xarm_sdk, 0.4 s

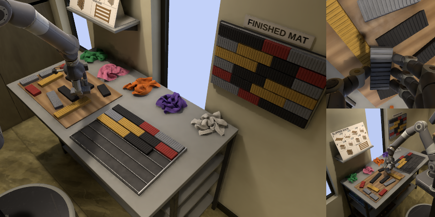R 552 199 99, 6 16 -99, 36 92 17, 39, tips 0 -31 175, 30 31 178, 0 31 178, -30 31 178. Base. Camera 292 -976 955, 42 62 -66, 83 -55 1
arm.set_servo_cartesian([551.9, 198.6, 98.6, 170.2, 0.1, 158.6])
arm.set_gripper_position(217)
arm.move_thumb(0.0, -31.3, 175.4)
arm.move_index(30.3, 30.7, 178.1)
arm.move_middle(0.0, 30.8, 178.2)
arm.move_ring(-30.3, 30.9, 178.2)
base.move(0.0, 0.0, 0.0)

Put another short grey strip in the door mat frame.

arm.set_servo_cartesian([575.5, 99.6, 100.4, 169.3, -0.1, 150.1])
arm.set_gripper_position(134)
arm.move_thumb(0.0, -12.8, 169.4)
arm.move_index(30.3, 19.2, 175.1)
arm.move_middle(0.0, 19.8, 175.2)
arm.move_ring(-30.3, 19.4, 175.2)
base.move(0.1, 0.0, 0.0)
